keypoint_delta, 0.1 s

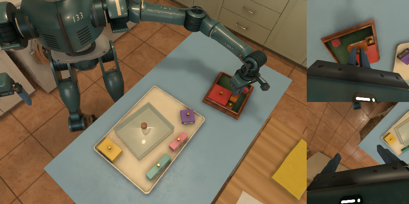R -445 608 355, 0 100 0, 97 0 25, 110. L 381 848 568, 0 100 0, -90 0 -43, 11. Base. Camera 1737, 0 86 52, 100 -1 0

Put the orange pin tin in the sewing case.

R500500500 L499505500511500505491500495 B500500500
